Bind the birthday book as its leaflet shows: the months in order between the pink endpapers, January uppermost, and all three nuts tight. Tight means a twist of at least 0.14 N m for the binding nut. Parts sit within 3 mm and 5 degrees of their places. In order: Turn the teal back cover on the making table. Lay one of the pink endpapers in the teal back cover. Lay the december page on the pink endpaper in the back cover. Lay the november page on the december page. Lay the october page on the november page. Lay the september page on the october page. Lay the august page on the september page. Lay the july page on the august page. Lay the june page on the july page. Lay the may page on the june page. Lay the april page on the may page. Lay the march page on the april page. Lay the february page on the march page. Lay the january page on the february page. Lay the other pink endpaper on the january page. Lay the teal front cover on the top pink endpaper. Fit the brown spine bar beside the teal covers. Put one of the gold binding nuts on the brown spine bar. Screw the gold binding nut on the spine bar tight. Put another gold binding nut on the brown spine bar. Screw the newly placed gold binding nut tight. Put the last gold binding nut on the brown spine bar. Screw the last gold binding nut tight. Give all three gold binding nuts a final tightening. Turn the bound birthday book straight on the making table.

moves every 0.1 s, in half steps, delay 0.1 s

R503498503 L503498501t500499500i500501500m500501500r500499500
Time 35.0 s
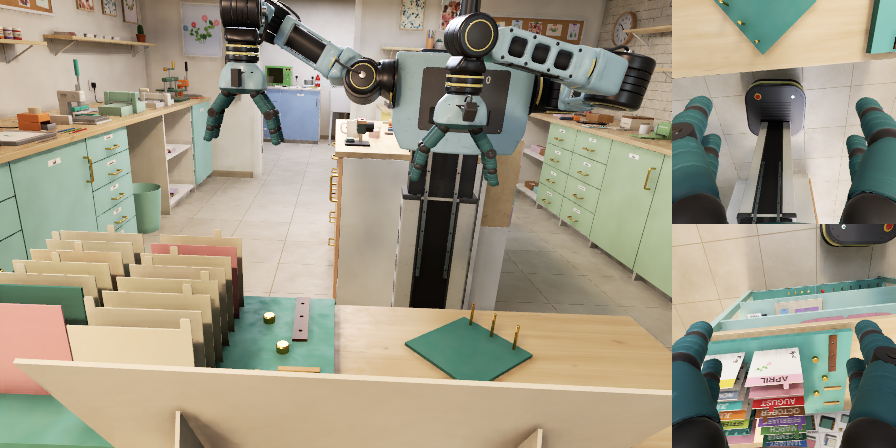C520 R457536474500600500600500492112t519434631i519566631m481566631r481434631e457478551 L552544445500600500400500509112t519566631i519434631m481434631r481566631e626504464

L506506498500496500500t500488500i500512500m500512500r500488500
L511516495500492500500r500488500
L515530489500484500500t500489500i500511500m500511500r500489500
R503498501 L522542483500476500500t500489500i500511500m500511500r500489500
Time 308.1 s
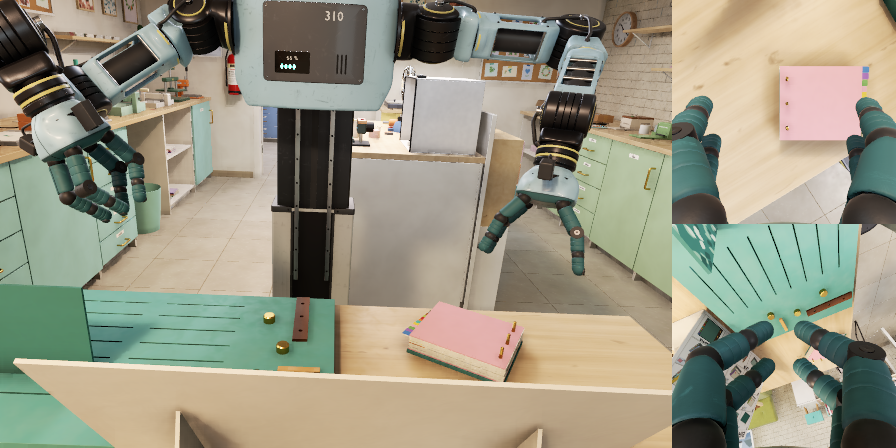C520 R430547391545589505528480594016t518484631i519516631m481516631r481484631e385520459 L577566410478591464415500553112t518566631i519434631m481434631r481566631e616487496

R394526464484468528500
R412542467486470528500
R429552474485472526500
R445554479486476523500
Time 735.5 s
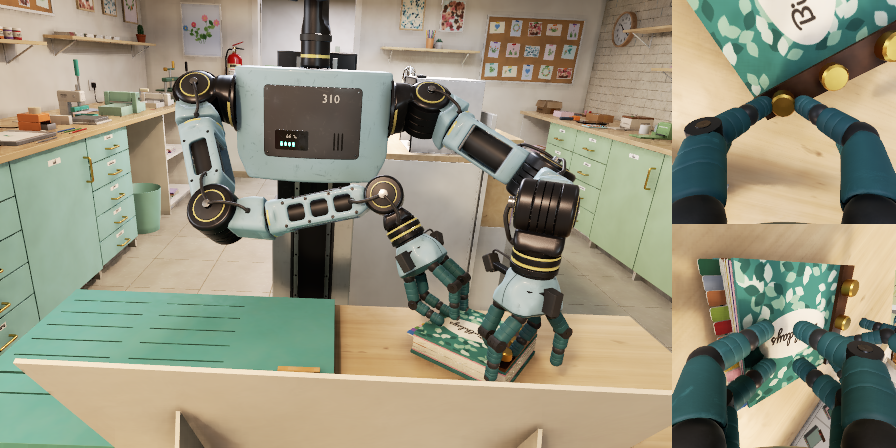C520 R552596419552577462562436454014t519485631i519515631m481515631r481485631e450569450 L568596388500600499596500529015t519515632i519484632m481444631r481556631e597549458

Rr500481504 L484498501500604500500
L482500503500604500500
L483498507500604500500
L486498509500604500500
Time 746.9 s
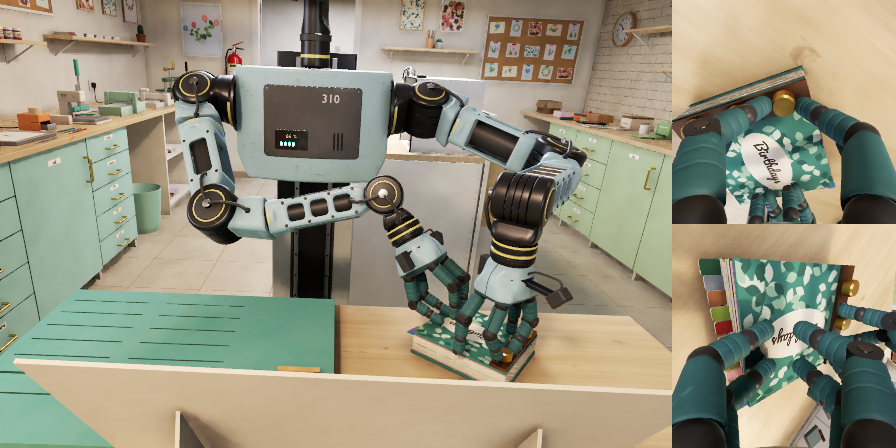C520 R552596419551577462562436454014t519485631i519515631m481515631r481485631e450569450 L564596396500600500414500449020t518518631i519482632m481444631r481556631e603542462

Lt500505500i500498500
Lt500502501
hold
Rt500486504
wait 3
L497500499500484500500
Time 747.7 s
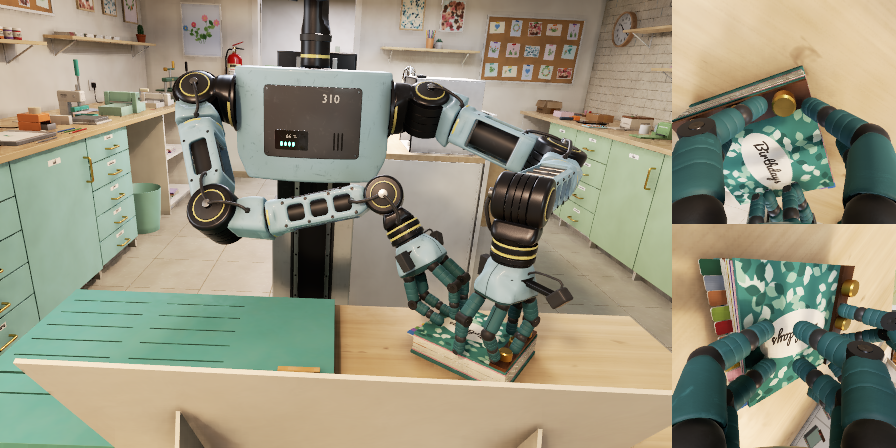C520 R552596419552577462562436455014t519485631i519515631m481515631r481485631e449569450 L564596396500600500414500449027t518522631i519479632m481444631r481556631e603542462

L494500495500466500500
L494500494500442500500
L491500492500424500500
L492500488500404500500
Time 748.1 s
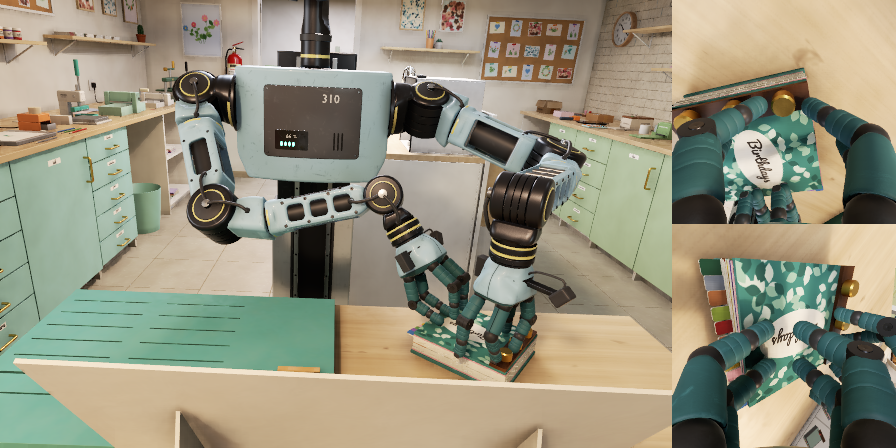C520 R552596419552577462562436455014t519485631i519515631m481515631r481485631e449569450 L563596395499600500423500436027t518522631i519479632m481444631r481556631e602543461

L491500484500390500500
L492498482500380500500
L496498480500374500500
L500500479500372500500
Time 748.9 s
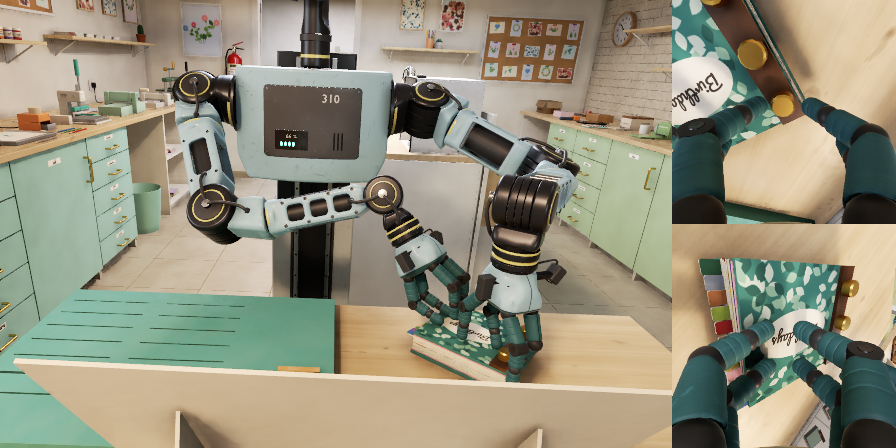C520 R552596419552577462562436455014t519485631i519515631m481515631r481485631e449569450 L563596390499600500544500410027t518522631i519479632m481444631r481556631e598546458

L515502489500374500500
L518502492500374500500
Rr500479504 L522502495500372500500
L520500498500372500500
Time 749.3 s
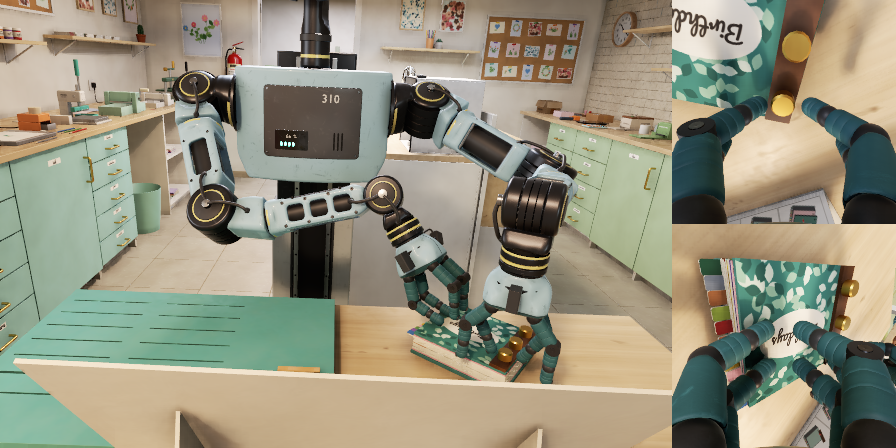C520 R552596419552577462562436455014t519485631i519515631m481515631r481485631e449569450 L565596388500600499593500462027t518522631i519479632m481444631r481556631e597548457

L520500502500374500500
L518500505500386500500
L514502506500398500500
L510502505500418500500
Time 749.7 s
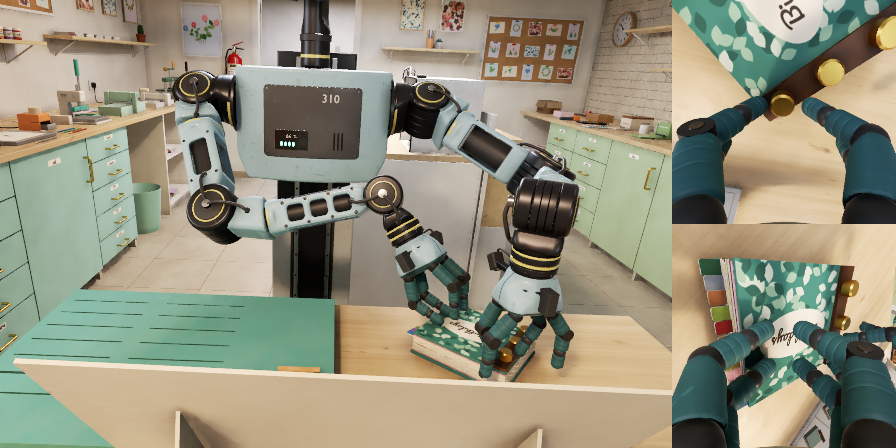C520 R552596419552577462562436455014t519485631i519515631m481515631r481485631e449569450 L569596388500600499595500532027t518522631i519479632m481444631r481556631e597549458

L508502506500436500500
Rt500487503 L506500505502460499500
hold
L500500500
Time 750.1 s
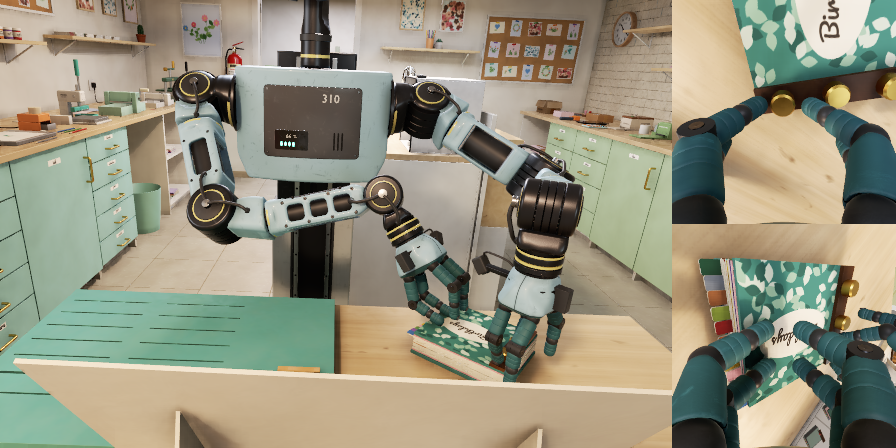C520 R552596419552577462562436455014t519485631i519515631m481515631r481485631e449569450 L570596389500600499574500567027t518522631i519479632m481444631r481556631e597550460

hold
Rr500480504
hold
Lt501494500i500505499
hold
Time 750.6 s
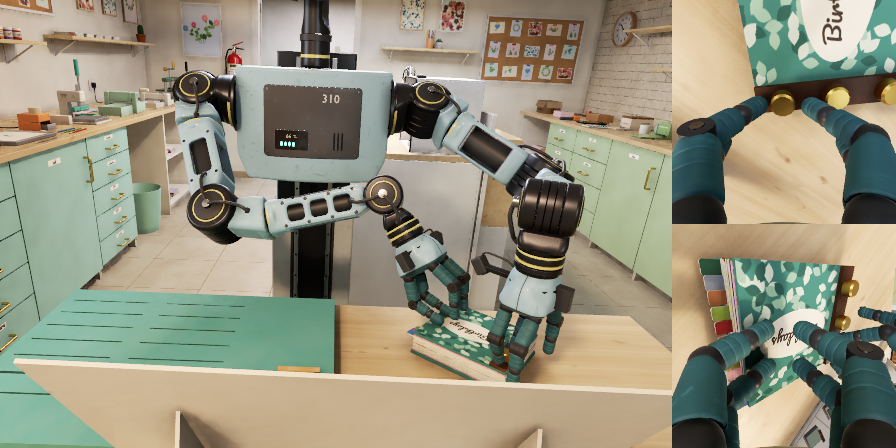C520 R552596419552577462562436455014t519485631i519515631m481515631r481485631e449569450 L570596389501600500572499569027t518522631i519479632m481444631r481556631e597550459

Li500505500
Lt500498500i500504500
Li500504500
Lt499498499i500505499
Lt499497499i500506499
Lt499496499i500507498
hold
Lt501496499
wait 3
L497500499500514500500
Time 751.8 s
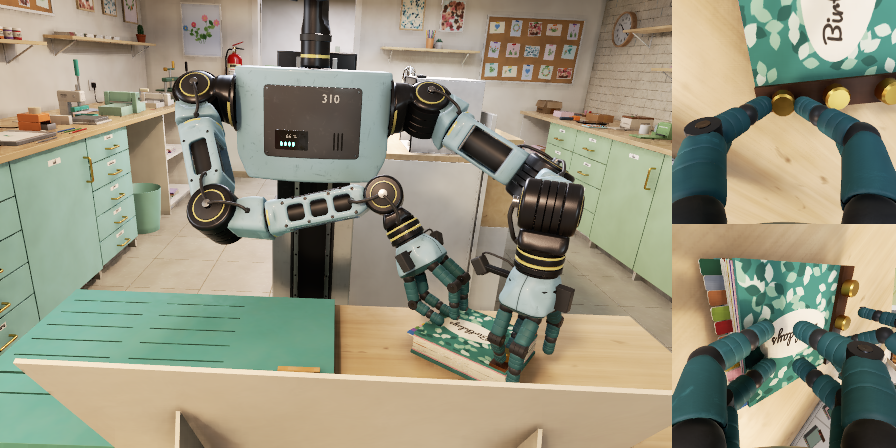C520 R552596419552577462562436455014t519485631i519515631m481515631r481485631e449569450 L570596389501600500572500569016t519515631i519483632m481444631r481556631e597550459

L497500497500528500500
L494500495500548500500
L492500494500562500500
L487500493500578500500
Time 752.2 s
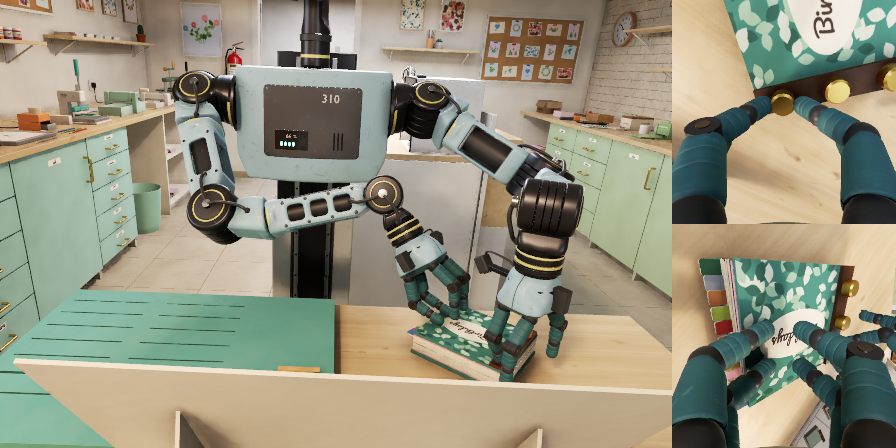C520 R552596419552577462562436455014t519485631i519515631m481515631r481485631e449569450 L570596388501600500583500556016t519515631i519483632m481444631r481556631e597550459

L484500495500592500500
L482500497500600500500
L483500499500604500500
L482500502500604500500
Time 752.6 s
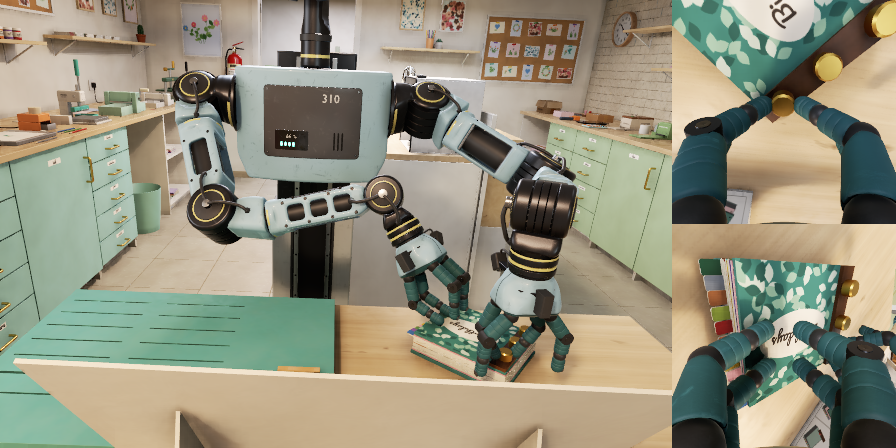C520 R552596419552577462562436455014t519485631i519515631m481515631r481485631e449569450 L567596388501600500600500507016t519515631i519483632m481444631r481556631e596549458

L482498503498604501500
L483500505498604501500
L484500509500604500500
L487500510500604500500
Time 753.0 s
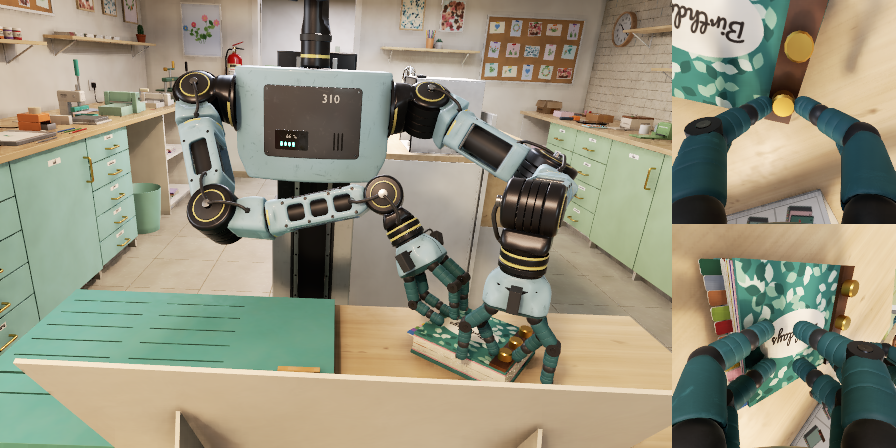C520 R552596419552577462562436455014t519485631i519515631m481515631r481485631e449569450 L565596388500600499586499450016t519515631i519484632m481444631r481556631e597548457

Rt501487503 L487500512500604500500
L490500514500604500500
L492500515502604499500
L495500516502604499500
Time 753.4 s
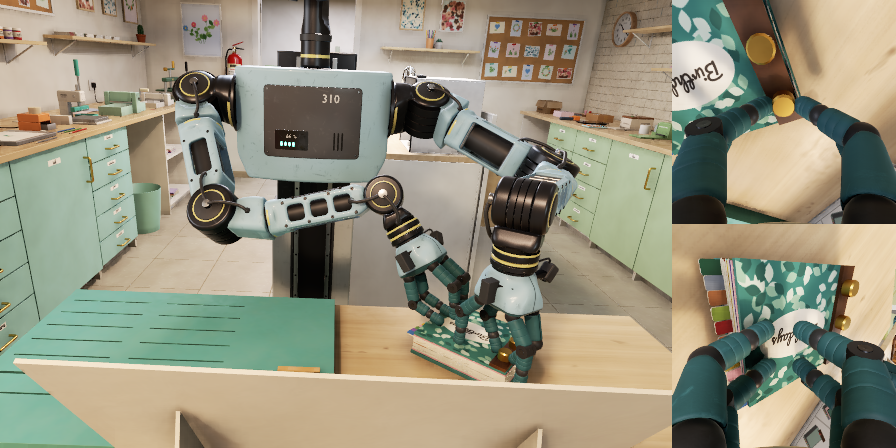C520 R552596419552577462562436455014t519485631i519515631m481515631r481485631e449569450 L563596390500600499543499410015t519515631i519484632m481444631r481556631e598546458

L497500518500604500500
L499498517500604500500
L501498516500606500500
L505498515500606500500
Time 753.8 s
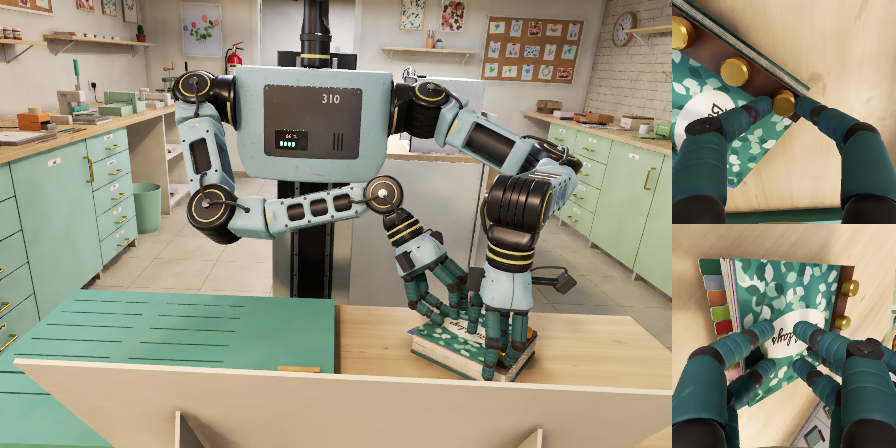C520 R552596419552577462562436455014t519485631i519515631m481515631r481485631e449569450 L562596393499600499484499401015t519515631i519484632m481444631r481556631e600545459

L507500515500604500500
L508500512500594500500
L507498510502582499500
L506498506502566499500
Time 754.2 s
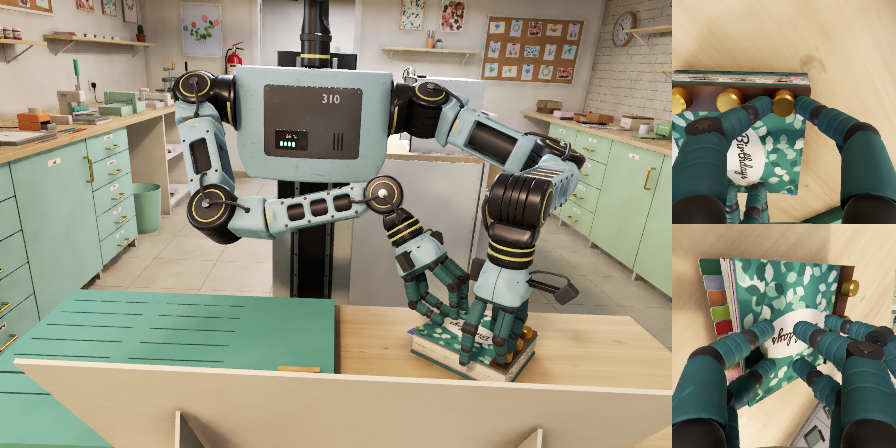C520 R552596419552577462562436455014t519485631i519515631m481515631r481485631e449569450 L563596395499600500433499426016t519515631i519484632m481444631r481556631e602543461

L506500505500552500500
L505500503500534500500
hold
hold
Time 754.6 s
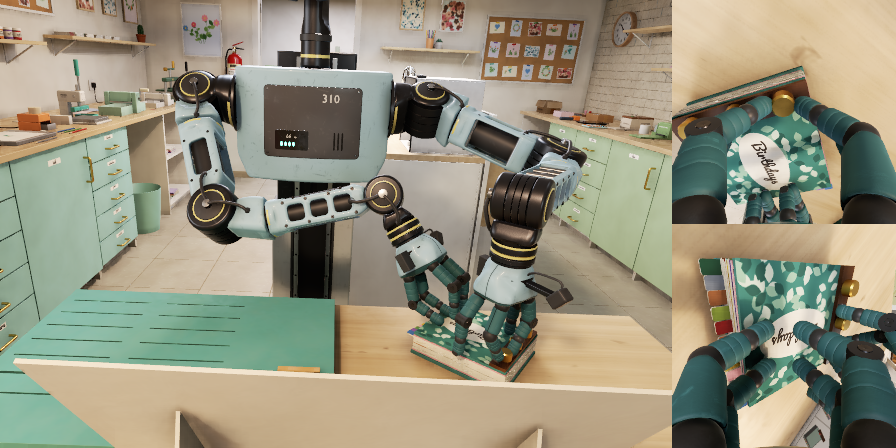C520 R552596419552577462562436455014t519485631i519515631m481515631r481485631e449569450 L564596396499600500416500447016t519515631i519483632m481444631r481556631e602542462

hold
hold
Lt500507500i500496500
Rt500487503 Lt500506499
Rt500487503 Lt500506499i500496500
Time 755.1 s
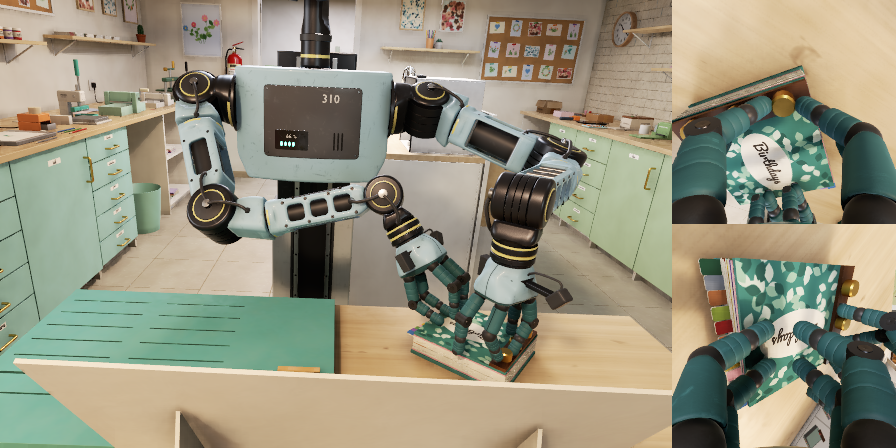C520 R552596419552577462562436455014t519485631i519515631m481515631r481485631e449569450 L564596396499600501414500449020t519518631i519482632m481444631r481556631e603542462

Rt500487503 Lt500503500
Rt500487504 Lt500501500
Li500500499
Lt500499500
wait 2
L497500499500484500500
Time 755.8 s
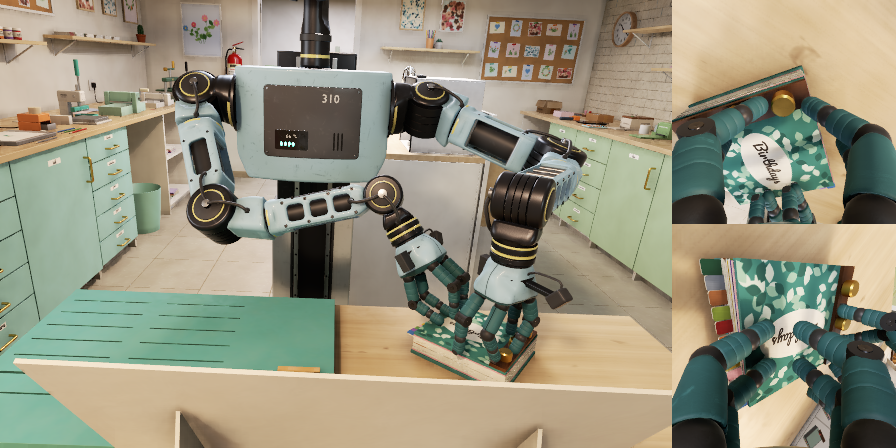C520 R552596419552577462562436455014t519485631i519515631m481515631r481485631e449569450 L564596396499600500414500449026t519521631i519479631m481444631r481556631e603542462

L494500495500464500500
L493500492500442500500
Rt500487503 L493500490500424500500
L492500488500404500500
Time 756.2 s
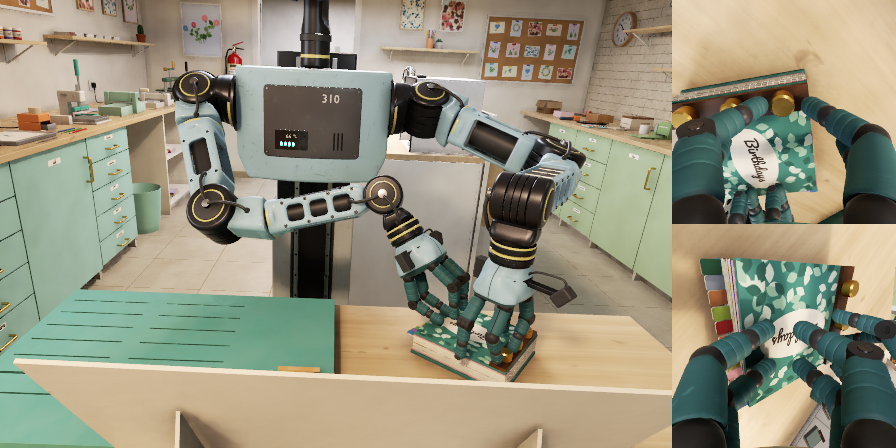C520 R552596419552577462562436455014t519485631i519515631m481515631r481485631e449569450 L563596395499600500427500432026t519521631i519479631m481444631r481556631e602543461

L491500486500390500500
Rr500479504 L492500482500380500500
L496500480500374500500
L500500479500372500500
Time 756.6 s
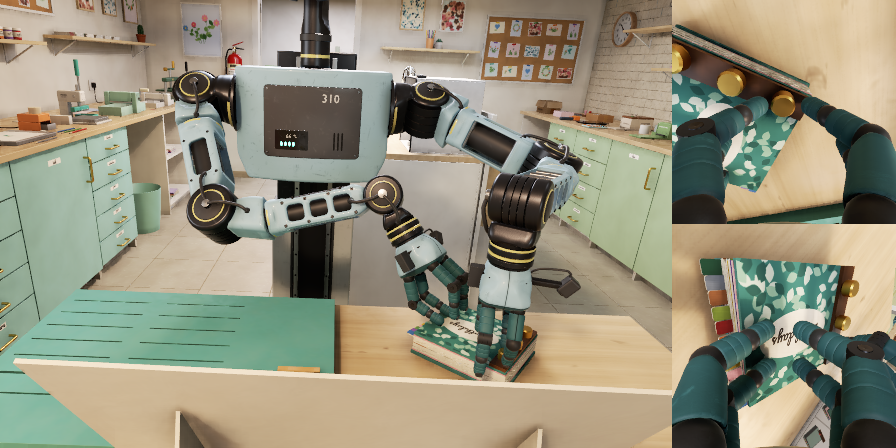C520 R552596419552577462562436455014t519485631i519515631m481515631r481485631e449569450 L562596393499600500472500404026t519521631i519479631m481444631r481556631e600544459

L504500480500372500500
Rt500486502 L507500481500374500500
L509500482500374500500
L512500486500372500500
